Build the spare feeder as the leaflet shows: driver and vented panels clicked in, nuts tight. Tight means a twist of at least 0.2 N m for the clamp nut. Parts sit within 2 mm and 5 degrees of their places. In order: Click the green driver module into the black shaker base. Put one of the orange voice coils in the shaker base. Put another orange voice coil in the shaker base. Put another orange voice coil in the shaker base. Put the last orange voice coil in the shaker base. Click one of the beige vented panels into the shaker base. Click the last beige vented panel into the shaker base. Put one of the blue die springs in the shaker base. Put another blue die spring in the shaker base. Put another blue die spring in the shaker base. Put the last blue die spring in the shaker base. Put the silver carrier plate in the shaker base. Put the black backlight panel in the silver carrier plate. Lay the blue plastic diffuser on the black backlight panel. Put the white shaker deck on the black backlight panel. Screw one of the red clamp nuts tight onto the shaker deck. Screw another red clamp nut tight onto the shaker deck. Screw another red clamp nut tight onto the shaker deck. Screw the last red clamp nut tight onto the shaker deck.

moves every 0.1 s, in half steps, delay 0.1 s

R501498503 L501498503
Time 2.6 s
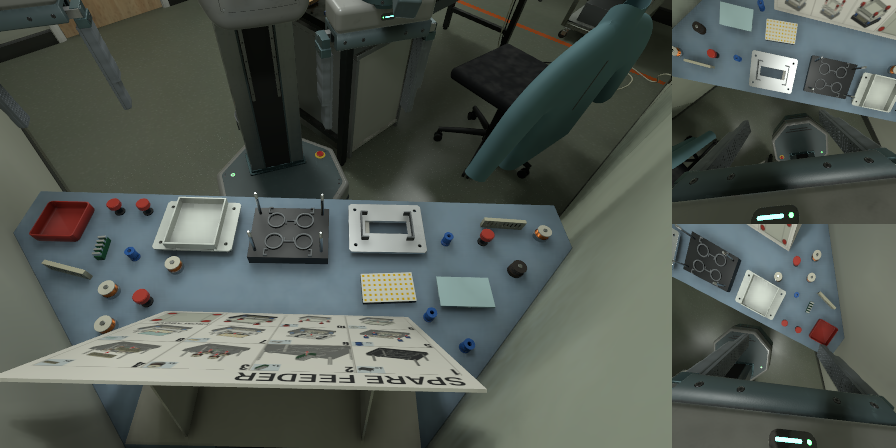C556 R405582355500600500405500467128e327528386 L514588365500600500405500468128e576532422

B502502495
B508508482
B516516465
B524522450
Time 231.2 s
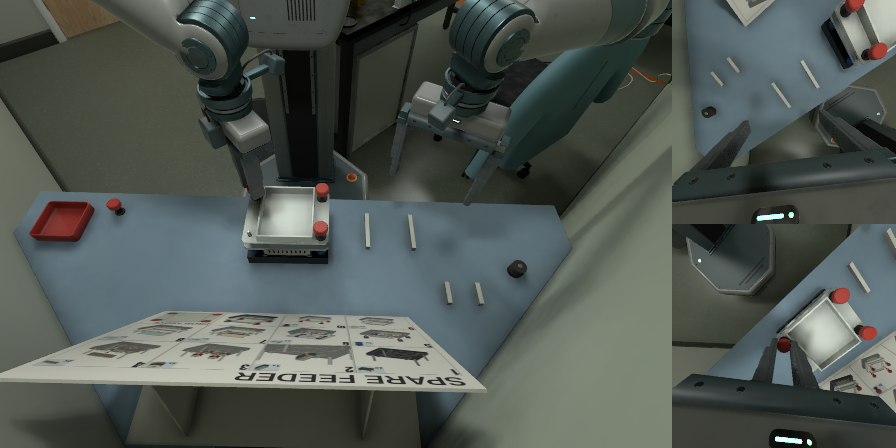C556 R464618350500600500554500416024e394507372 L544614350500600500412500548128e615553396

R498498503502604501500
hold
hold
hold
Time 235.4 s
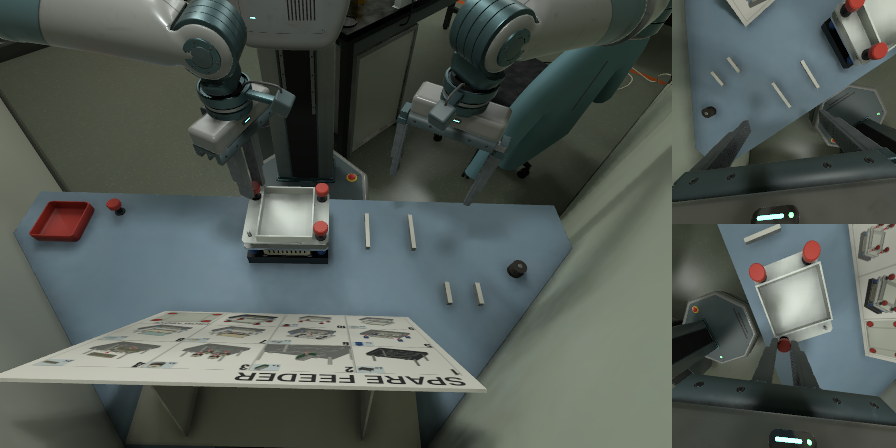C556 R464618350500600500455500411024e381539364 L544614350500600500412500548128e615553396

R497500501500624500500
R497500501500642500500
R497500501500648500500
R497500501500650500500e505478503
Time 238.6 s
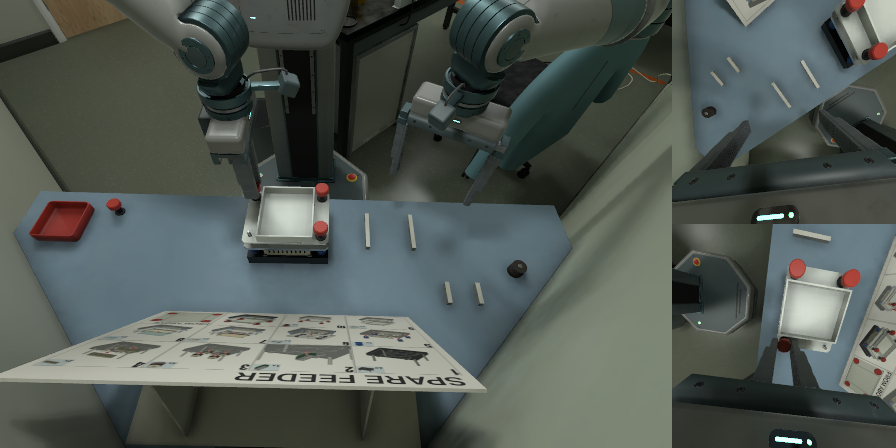C556 R464618350500600500500500400024e398502374 L544614350500600500412500548128e615553396

R498498503500492500510
R498498503500478500509
R498498503500440500500
R499498502500400500500e477536484
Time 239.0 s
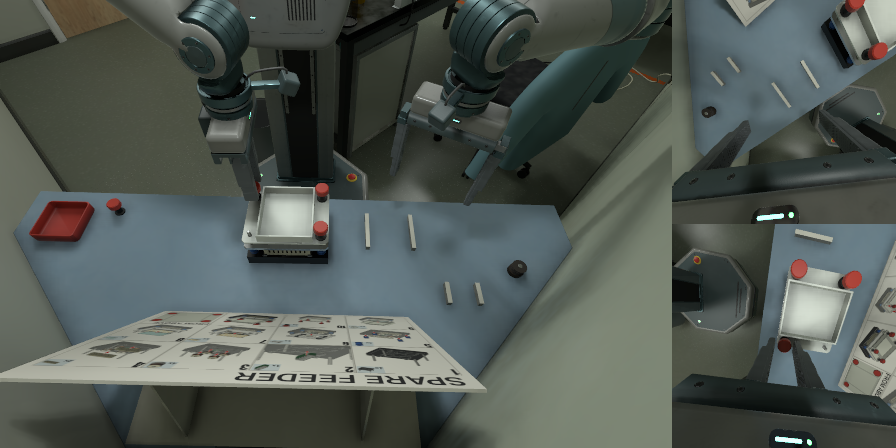C556 R464618350500600500504500400032e397502374 L544614350500600500412500548128e615553396

R497498501500372500500
R497498501500358500500
R499498502500354500500
R499498502500354500500
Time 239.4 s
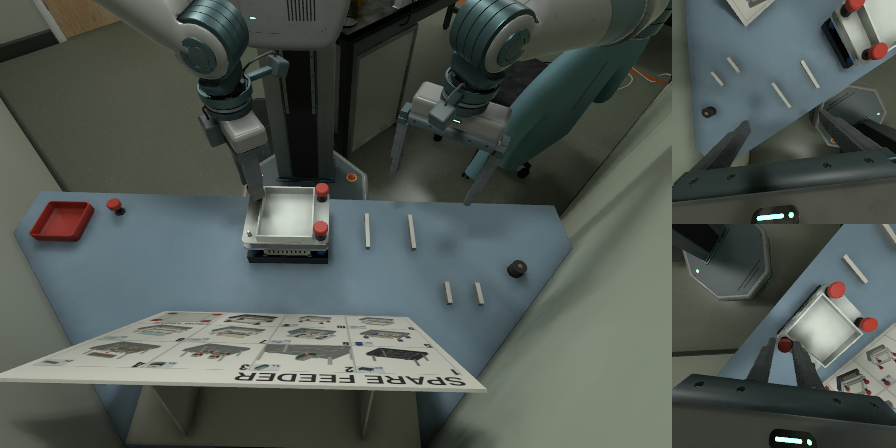C556 R464618350500600500562500421033e393508372 L544614350500600500412500548128e615554396

R497498501500354500500e477544484
R497500501500354500500
R497500501500352500500
R499498502500352500500
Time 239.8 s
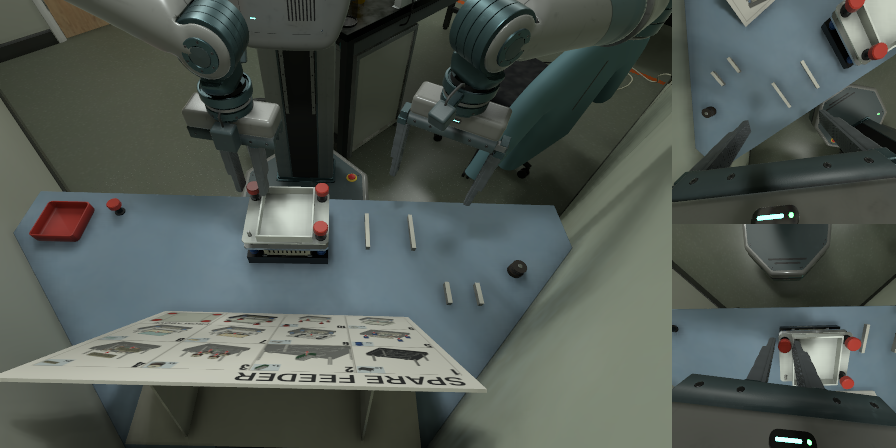C556 R464618350499600500600501492033e389516369 L544614350500600500412500548128e615554396

R498498503501352498500e483538489
R498498503499352497500
R498500503498352499500
R499498502498354499500
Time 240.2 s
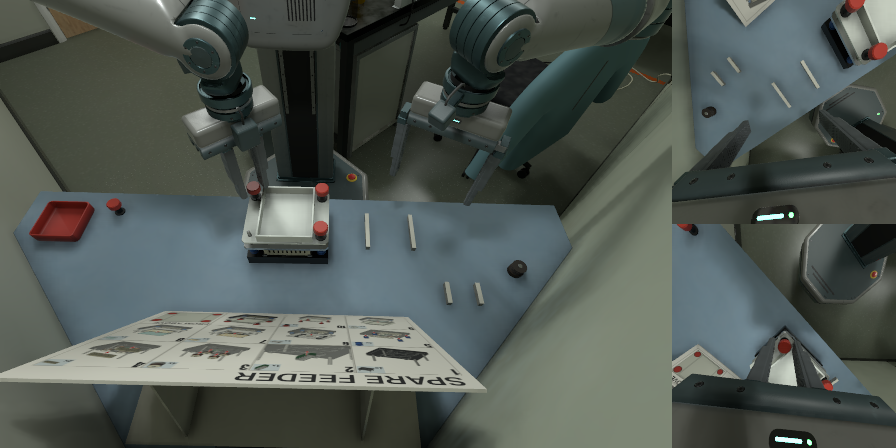C556 R464618350500600500573500569033e386522367 L544614350500600500412500548128e615554396

R499500502500354500500e492534490
R499498502500354500500
R499500502500352500500
R499498502500352500500e493530493
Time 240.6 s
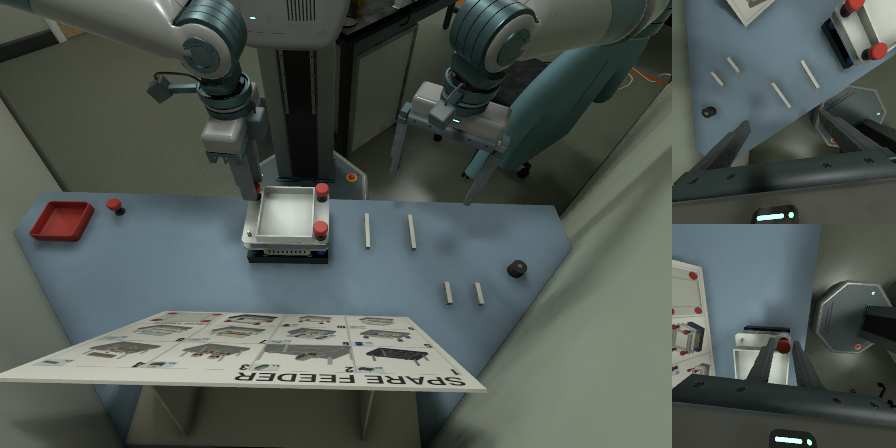C556 R464618350500600500499500600033e384527366 L544614350500600500412500548128e615553396

R498498503500352500500
R499498502500352500500
R498498503500352500500e496526495
R499500502500352500500
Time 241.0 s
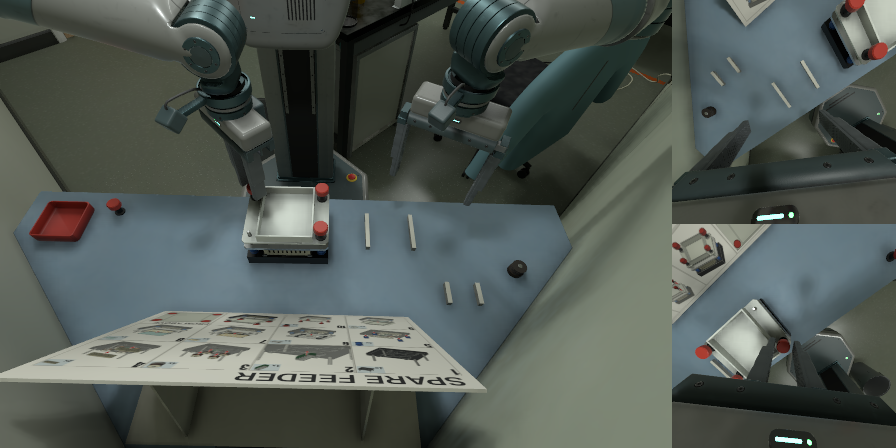C556 R464618350500600500425500566033e382532365 L544614350500600500412500548128e615553396

R499498502500352500500
R499498502500354500500e496524495
R496500502500354500500
R497498501498352499500
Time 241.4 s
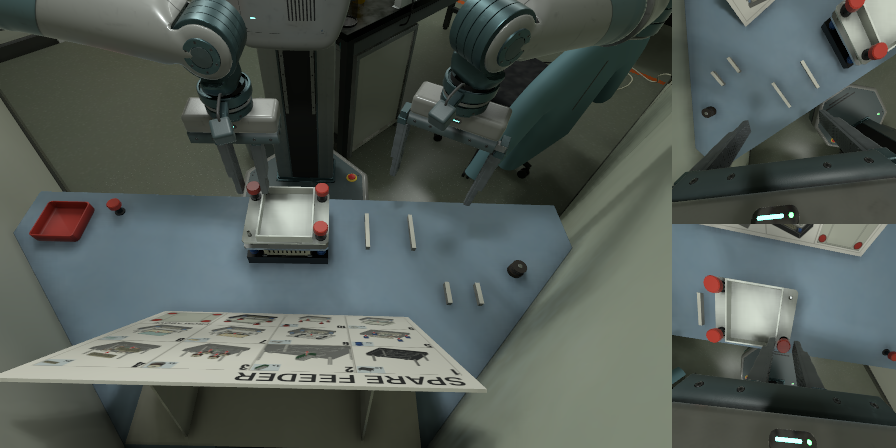C556 R464618350500600500401500490033e381536364 L544614350500600500412500548128e615554396

R498500503500352500500e498522496
R498498503500360500468
R499498502500400500500
R497498501500454500500
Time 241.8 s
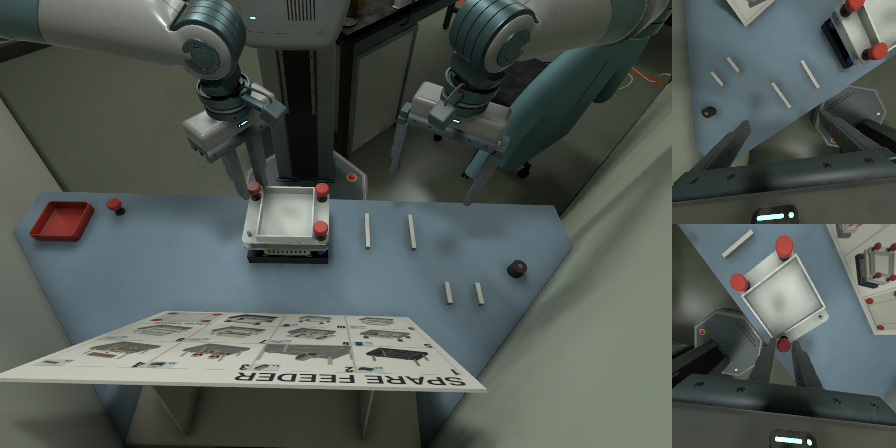C556 R464618350500600501440501420024e381539364 L544614350500600500412500548128e615554396

R499498502500528500500
R499498502500586500500e502490501
R499498502500624500500
R499498502500640500500
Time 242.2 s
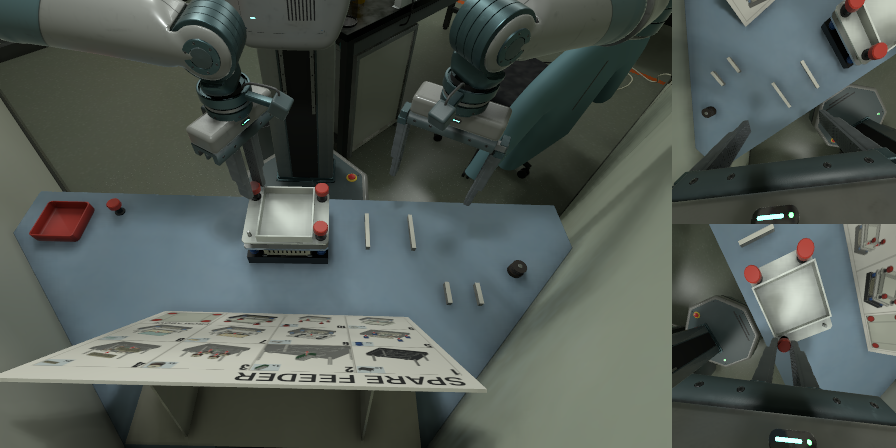C556 R464618350500600501442501419024e381539364 L544614350500600500412500548128e615553396

R497498501499646502500e505478503
R497498501499648502500
R497498501499650502500
R496498499499650502500e508476503
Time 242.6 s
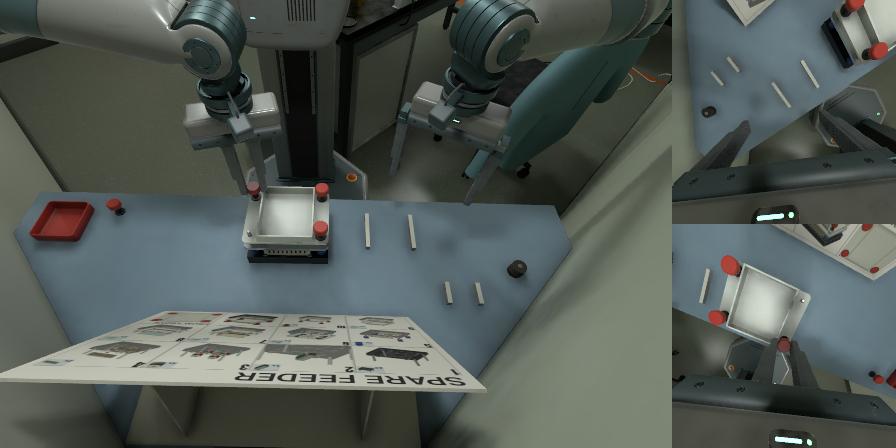C556 R464618350500600500401501484024e381536364 L544614350500600500412500548128e615554396

R496498499500650500500
R496498499500648500500e509472504
R494498501502648501500
R494498501502650501500
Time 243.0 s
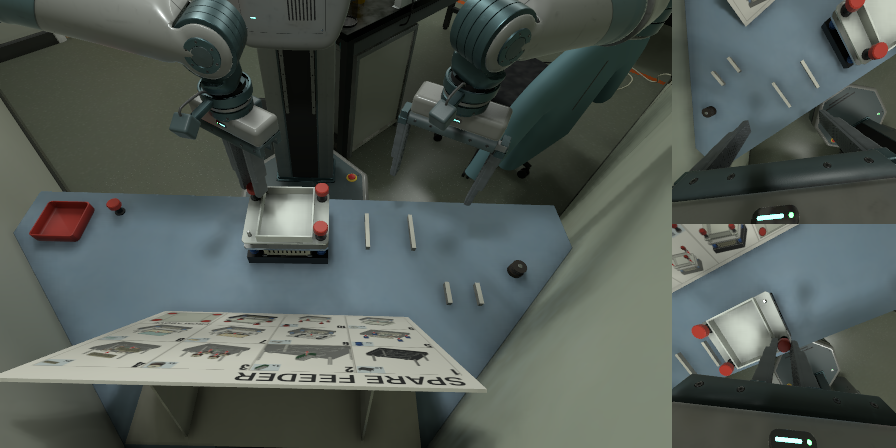C556 R465618350501600500422501563024e382532365 L544614350500600500412500547128e615553396

R494498501502650501500e511472505
R494498501501650503500
R493498503501648503500
R493498503502648501500e514466507
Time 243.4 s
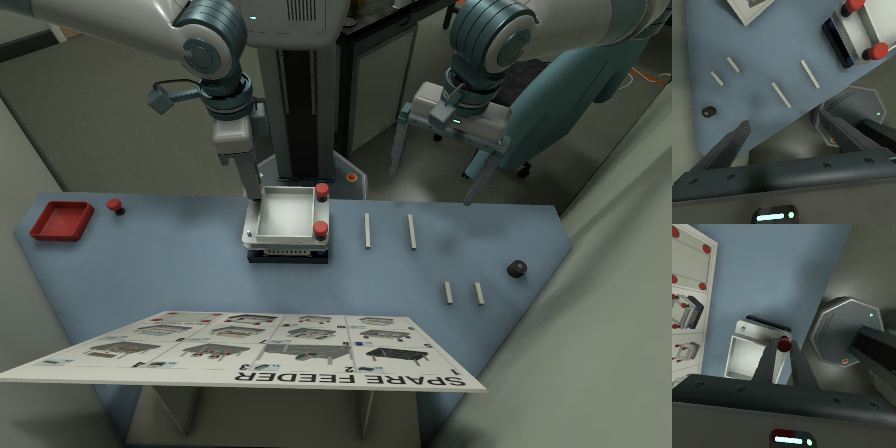C556 R465618350501600500494500600024e383528366 L544614350500600500412500548128e615553396

R493498503502650501500
R492498504502650501500
R492498504502650501500
R494498506502648501500
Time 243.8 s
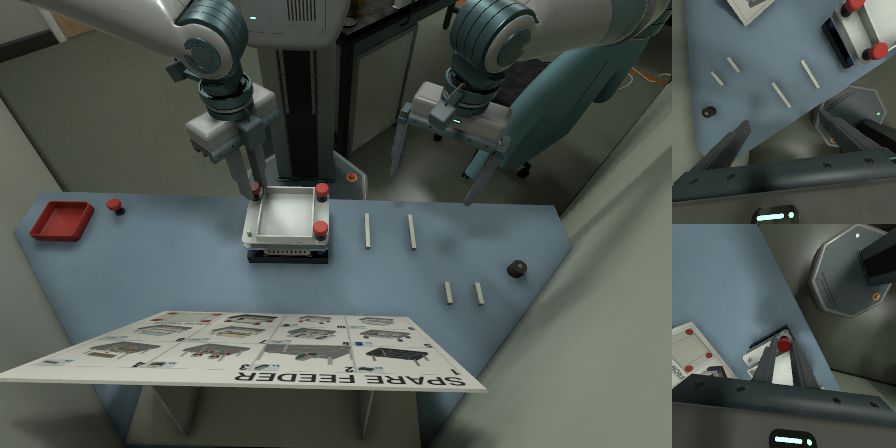C556 R465618349501600499570500571024e385522367 L544614350500600500412500548128e615553396

R494498506502648501500e521466509
R494498506503648499500e524462511
R496498507503650499500
R496496507503650499500
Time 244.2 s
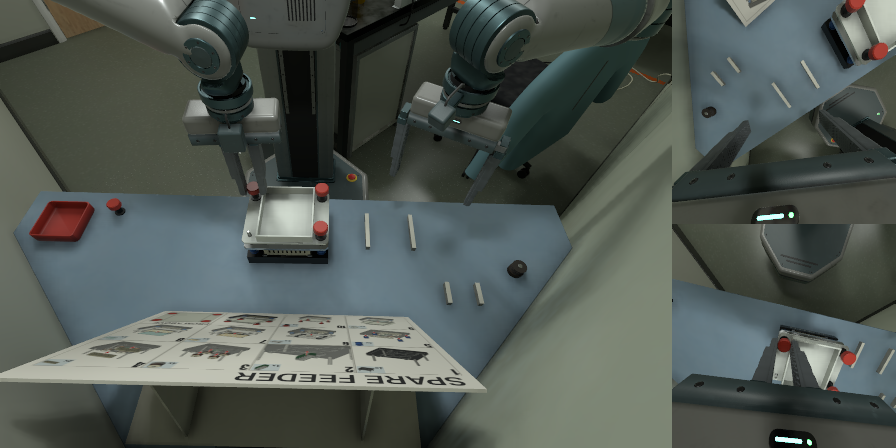C556 R464618349500600499600500496024e388516369 L544614350500600500412500548128e615553396

R496496507502650501500
R497496505502648501500
R498496506502648501500
R498496506502642501500e539456517
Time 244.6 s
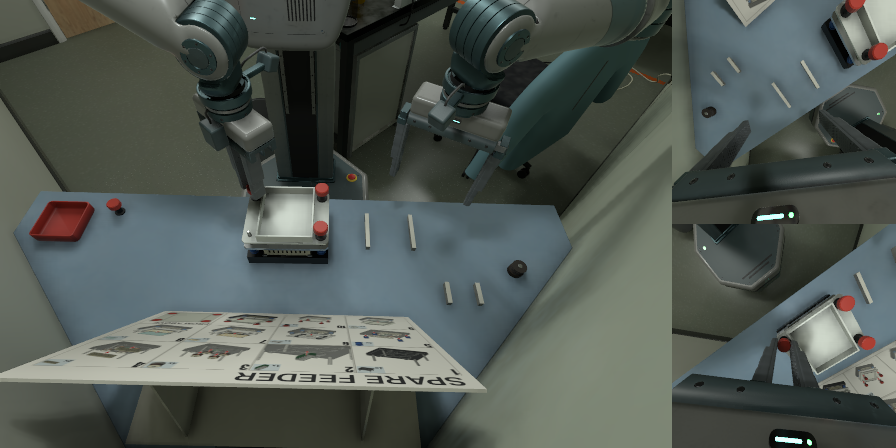C556 R464618349500600500564500423024e392509371 L544614350500600500412500548128e615554396

R498496503502602501500
R498496503502558501500
hold
R498496503500508500500
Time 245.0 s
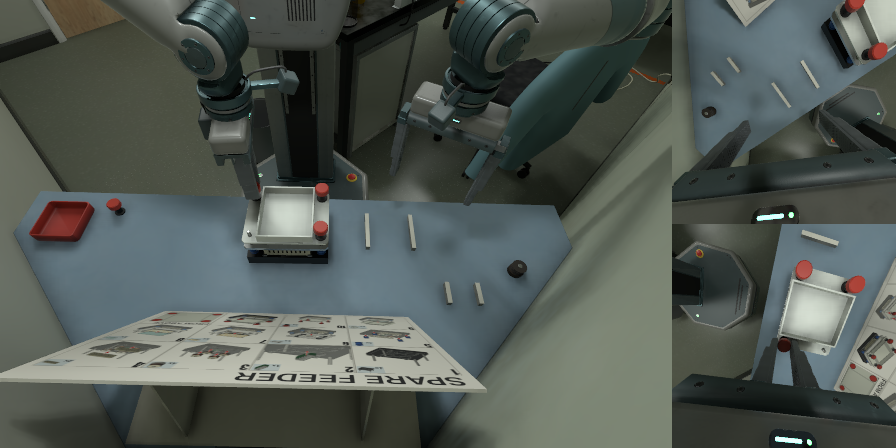C556 R464618350500600500506500400023e397503374 L544614350500600500412500548128e615554396

hold
hold
hold
R498496503500492500510
R498496503500478500509
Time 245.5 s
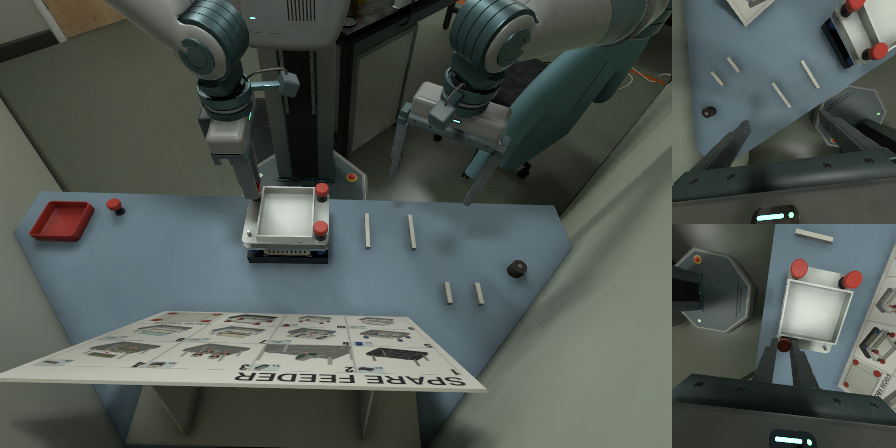C556 R464618350500600500503500400023e397503374 L544614350500600500412500548128e615554396

R498496503500442500500
R499500502500406500500
R499500502500378500500
R497500501500366500500
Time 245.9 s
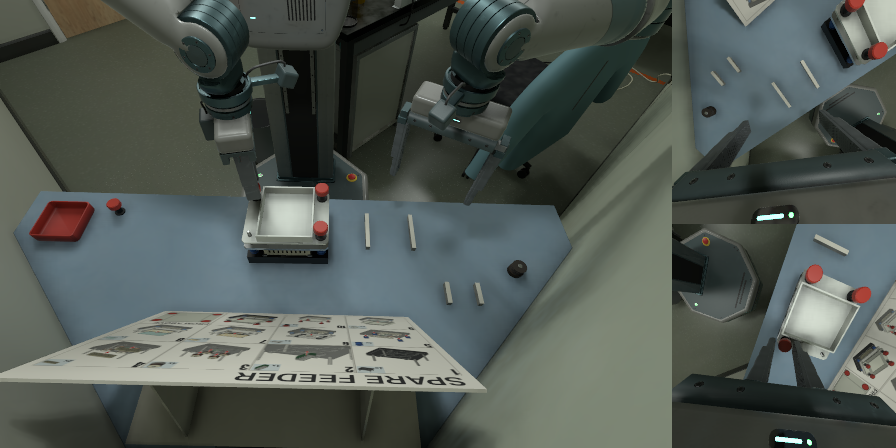C556 R464618350500600500529500404032e395505373 L544614350500600500412500548128e615554396

R497498501500362500500
R499498502500360500500e475544483
R499498502500360500500
R499498502500360500500
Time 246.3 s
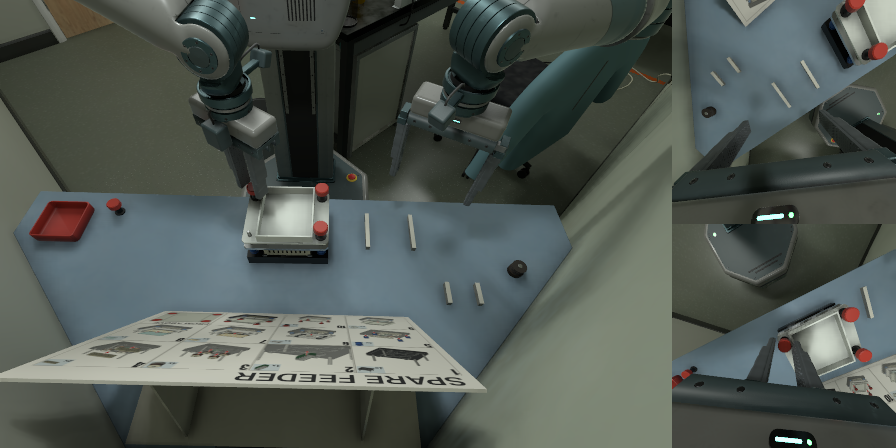C556 R464618350500600500587501451032e390513370 L544614350500600500412500548128e615554396

R498500503500360500500
R497498501500360500500e481536489
R498500503501360498500
R499498502501360498500
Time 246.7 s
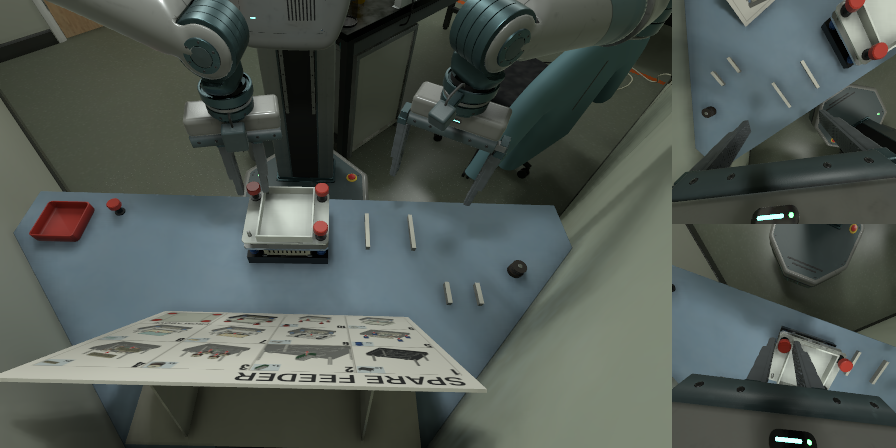C556 R464618350499600500596501527032e387519368 L544614350500600500412500548128e615553396

R499500502500360500500
R499498502498360499500e488532492
R499500502498360499500
R498498503500360500500
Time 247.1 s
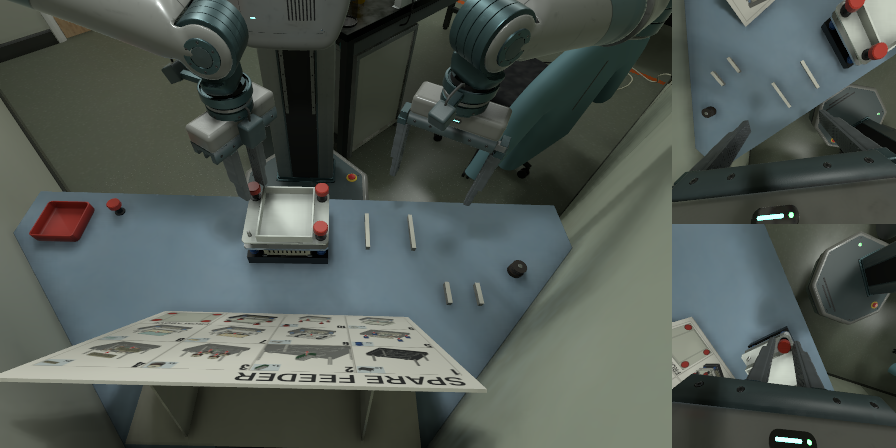C556 R464618350500600500549500587032e385525366 L544614350500600500412500548128e615554396

R498498503500360500500e493530493
R499498502500360500500
R499498502500360500500
R499500502500360500500e494528494
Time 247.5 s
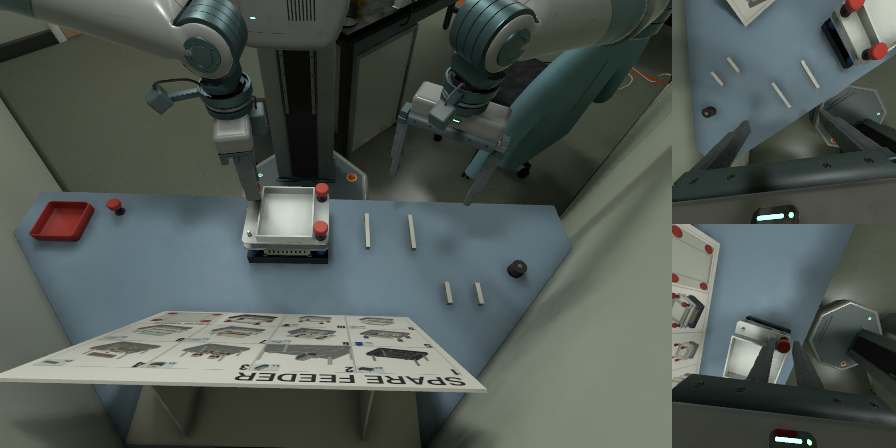C556 R464618350500600500472500596032e383529366 L544614350500600500412500548128e615553396

R497498501500360500500
R498498503500360500500
R498498503500360500500e496524495
R498498503500360500500
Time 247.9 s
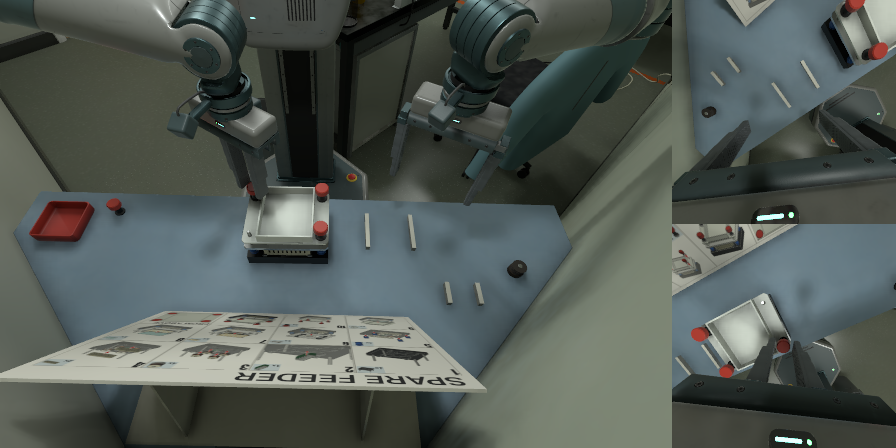C556 R464618350500600500412500548032e382533365 L544614350500600500412500548128e615554396

R499500502500358500500
R499498502500366500468
R497498501500406500500e499514497
R499498502500456500500
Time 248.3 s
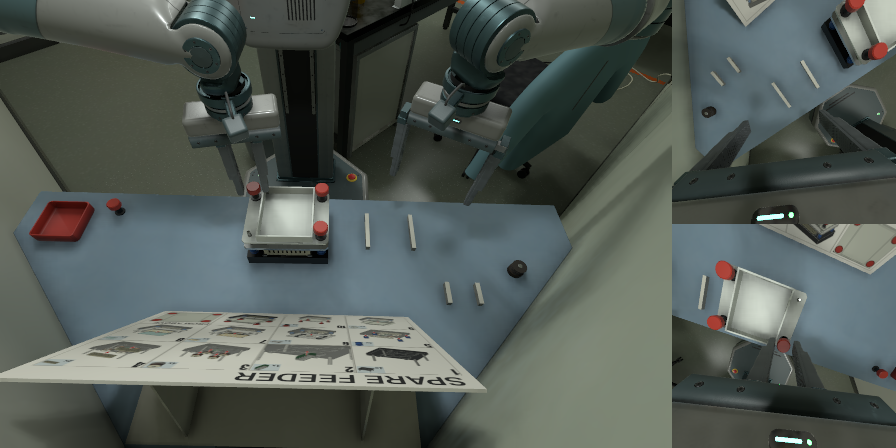C556 R464618350500600500404500472031e381537364 L544614350500600500412500548128e615553396

R496498502500526500500
R496498502500582500500
R496498502500620500500e503486502
R496498502500636500500
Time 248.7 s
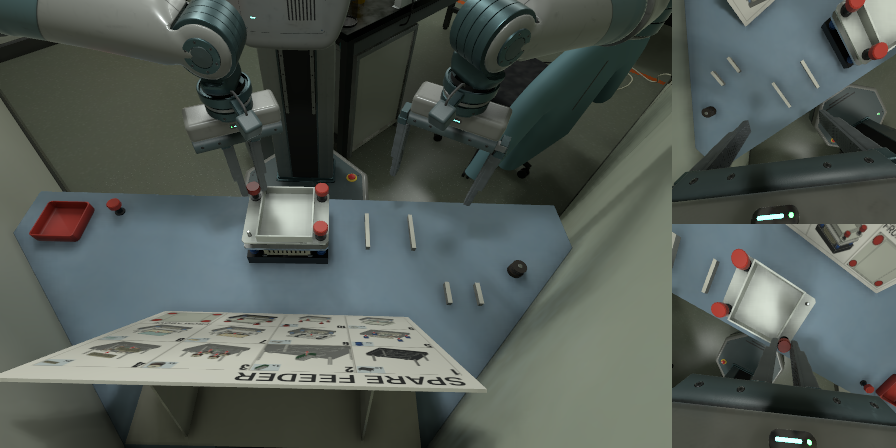C556 R464618350500600500405500469023e381537364 L544614350500600500412500548128e615553396

R496498502500642500500e509474504
R496498502500642500500
R496498502500642500500
R496498502500644500500
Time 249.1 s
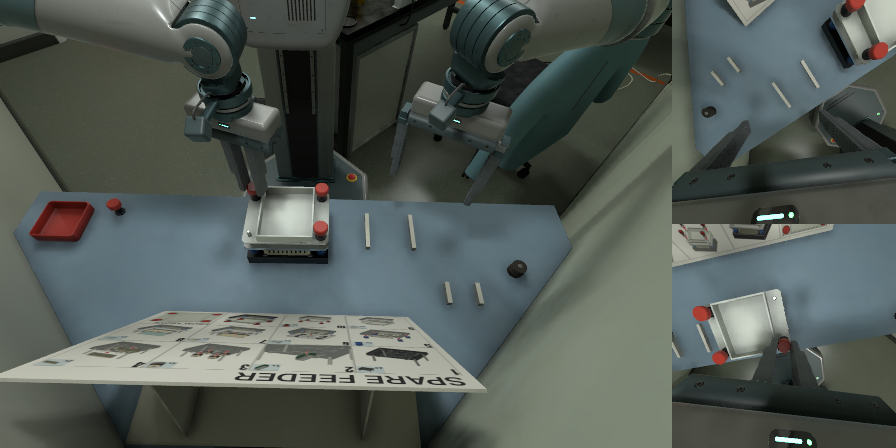C556 R464618350500600500410500544023e382533365 L544614350500600500412500548128e615554396

R496498502500644500500e509476504
R494498501500644500500
R494498501500644500500
R494498501500644500500e511472505
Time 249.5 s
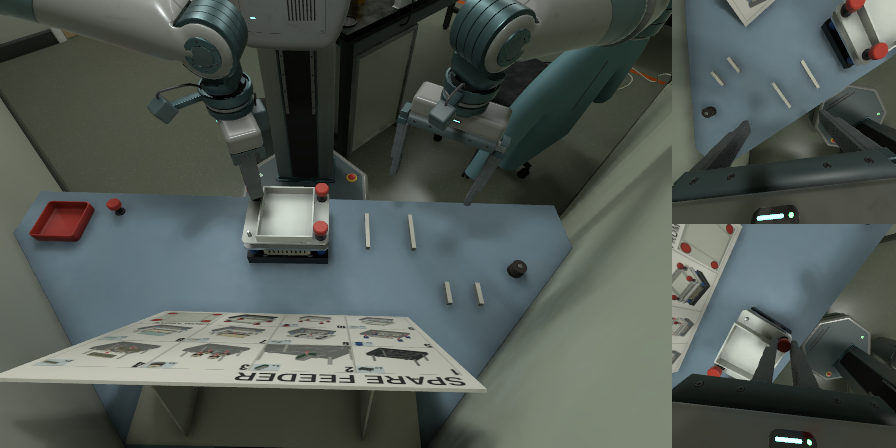C556 R464618350500600500468500595023e383530366 L544614350500600500412500548128e615553396

R493498503500644500500
R495498504502644501500
R495498504502644501500e514470507
R495498504502644501500
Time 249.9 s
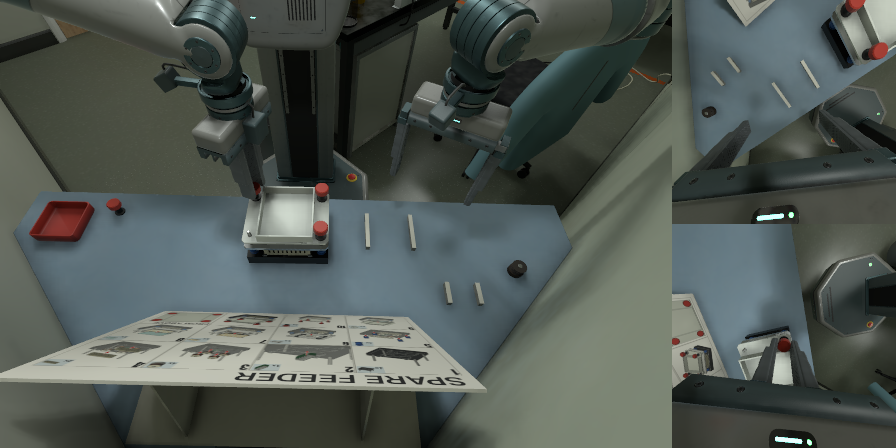C556 R464618350500600499546500589023e384525366 L544614350500600500412500548128e615553396

R495498504502644501500
R495498504502642501500
R495498504502642501500e521464509
R495498504500644500500
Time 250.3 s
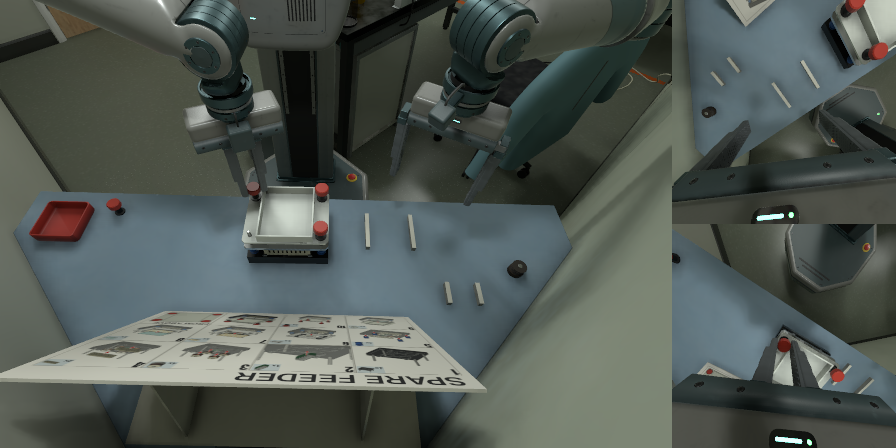C556 R464618349500600500596500529023e387520368 L544614350500600500412500548128e615554396

R495498504500644500500
R497498505500646500500
R497498505502646501500
R496498502502646501500e532458514
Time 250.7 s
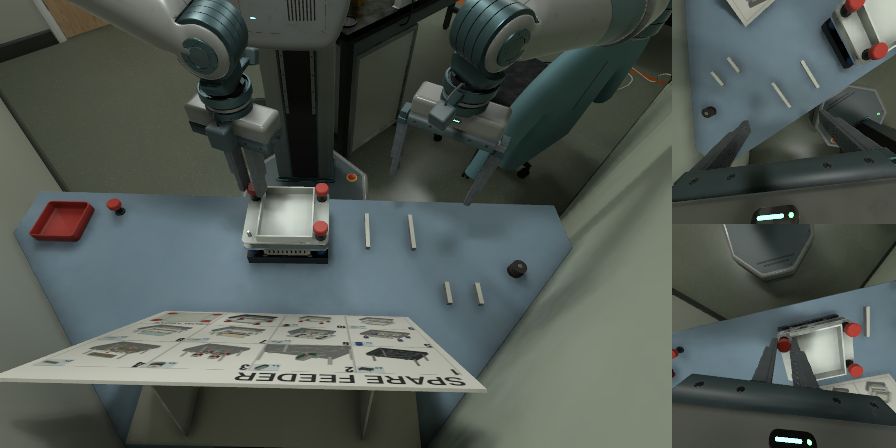C556 R464618350500600500588500453024e390513370 L544614350500600500412500548128e615554396

R496498502502646501500
R496498502502638501500
R495498504500602500500
R495498504500558500500
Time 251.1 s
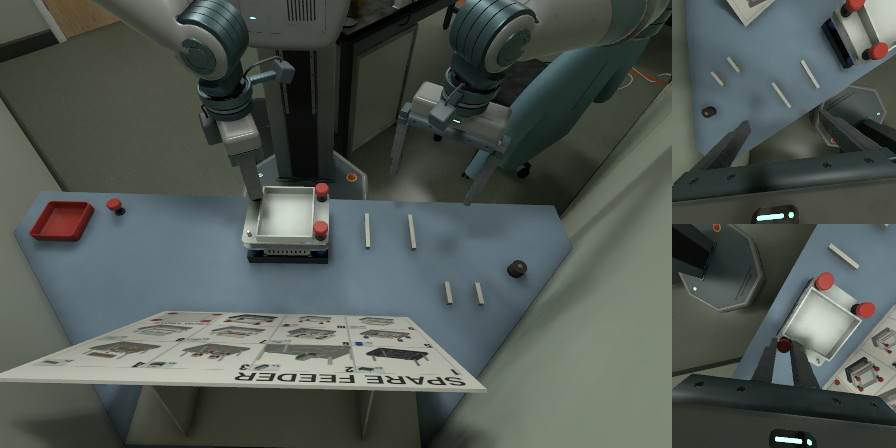C556 R464618350500600500529500404024e394506372 L544614350500600500412500548128e615554396

hold
hold
R498498503
hold
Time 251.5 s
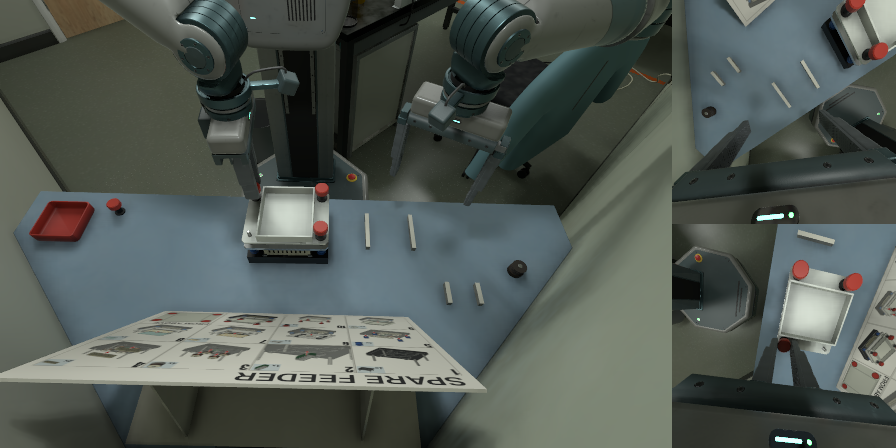C556 R464618350501600500505500400024e396504374 L544614350500600500412500548128e615554396

R498498503502502501510
R498498503502502501509
hold
R499498502500502500500
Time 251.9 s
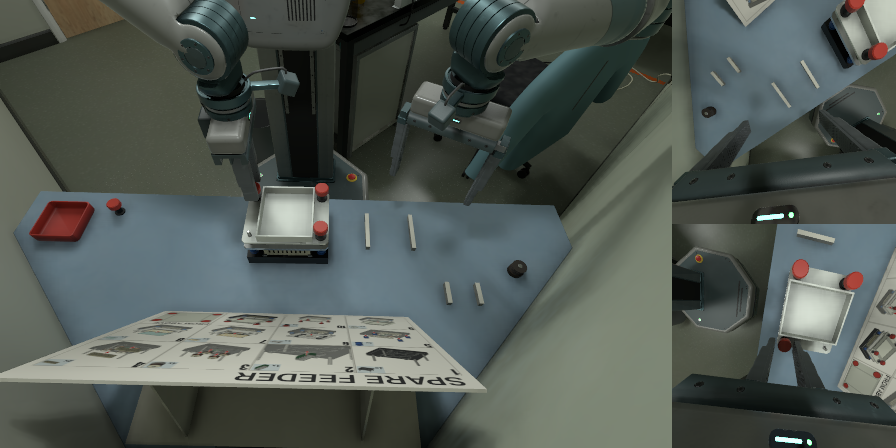C556 R464618350500600501504501400033e396504373 L544614350500600500412500548128e615554396

R499490502
R499478502
R488462504498496499500
R469446503498486499500
R436448506500464500500
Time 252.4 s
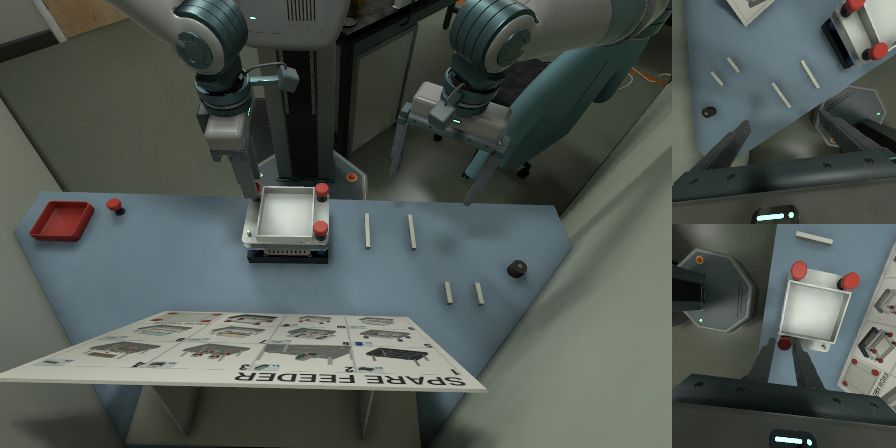C556 R464615350500600500504500400033e395503374 L544614350500600500412499548128e615554396

R405464509500434500500
R382486511500406500500
R374506509500386500500
R374518509500376500506e372556525
